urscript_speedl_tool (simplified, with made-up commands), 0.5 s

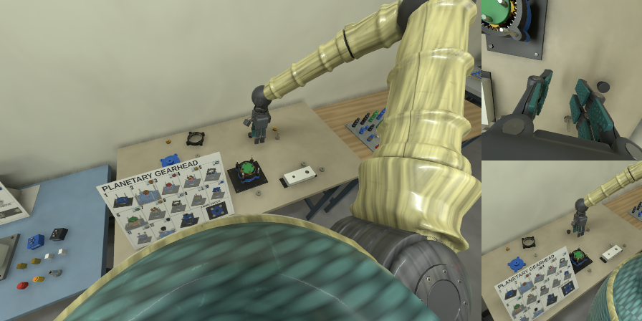R 87 664 642, 0 100 -1, -25 1 97, 42. Base. Head -21 53. Camera 788, 0 80 60, 100 0 0

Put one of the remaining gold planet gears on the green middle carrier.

speedl(in_tool([-0.127, 0.196, 0.074, 0.00, -0.01, 0.17]), a=5)
rq_move(158)
set_base([0.000, 0.000, 0.000])
set_head([0.00, 0.00])
